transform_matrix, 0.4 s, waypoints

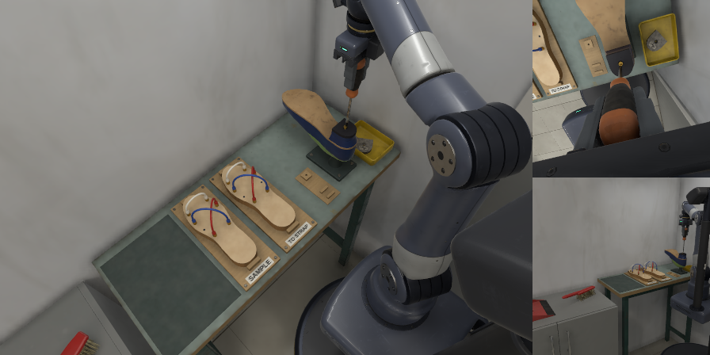R 384 -180 335, 0 0 -100, -1 -100 0, 29. Base. Camera 56 363 884, 43 -35 -83, -70 -71 -7
matrix: 1.000 -0.009 -0.003 0.384 -0.009 -1.000 0.005 -0.180 -0.003 -0.005 -1.000 0.335; gripper: 0.029
base: 0.000 0.000 0.000

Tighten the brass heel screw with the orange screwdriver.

matrix: 1.000 -0.009 -0.003 0.384 -0.009 -1.000 0.005 -0.180 -0.003 -0.005 -1.000 0.331; gripper: 0.000
